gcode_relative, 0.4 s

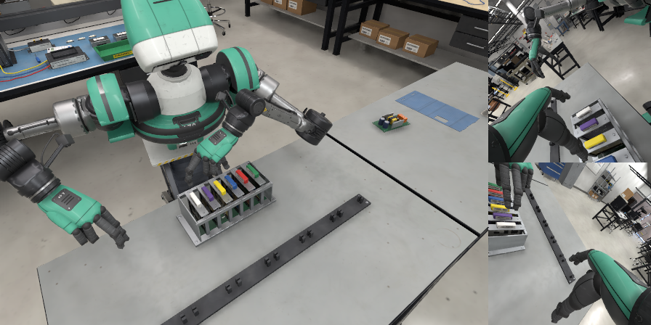R 430 -301 226, 1 0 -100, 72 70 1, 96, tips 15 -12 123, 24 105 124, 6 106 125, -9 40 66, -21 39 60. L 338 -18 200, 2 -15 -99, -19 97 -15, 96, tips 15 13 122, 24 -105 125, 6 -106 125, -10 -40 66, -21 -39 60. Camera 911 -172 773, -67 31 -68, 43 90 -2

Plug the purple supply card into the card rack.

T1 G91 G1 X0.0 Y-0.1 Z0.0
T2 G91 G1 X8.2 Y28.9 Z18.2 A0.9 B0.4 C2.9 S96.0
